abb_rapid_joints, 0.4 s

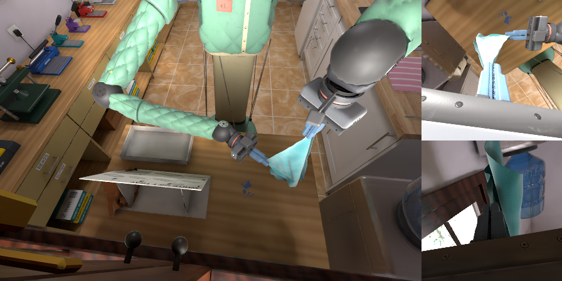R joints 59 33 -92 113 135 28 -75, 704 151 224, 57 82 0, -82 57 0, 2. L joints 142 31 -147 108 130 -60 173, 738 207 469, 0 -1 -100, -78 -63 1, 2. Torso joints 824. Base. Camera 1025 19 868, -52 -10 -85, -11 99 -5
T_ROB_R: MoveAbsJ [58.8,32.8,-91.8,112.6,135.0,27.9,-75.4], vmax, fine, tool0;
T_ROB_R: g_MoveTo 1.7;
T_ROB_L: MoveAbsJ [142.1,30.6,-146.6,108.5,129.6,-59.9,173.4], vmax, fine, tool0;
T_ROB_L: g_MoveTo 1.6;
Set_torso [824.2];
Set_base [0.0,0.0,0.0];

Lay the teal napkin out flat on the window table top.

T_ROB_R: MoveAbsJ [60.7,33.2,-92.7,112.3,136.0,24.5,-75.0], vmax, fine, tool0;
T_ROB_R: g_MoveTo 0.1;
T_ROB_L: MoveAbsJ [142.3,31.0,-147.3,109.1,128.2,-59.1,173.3], vmax, fine, tool0;
T_ROB_L: g_MoveTo 0.2;
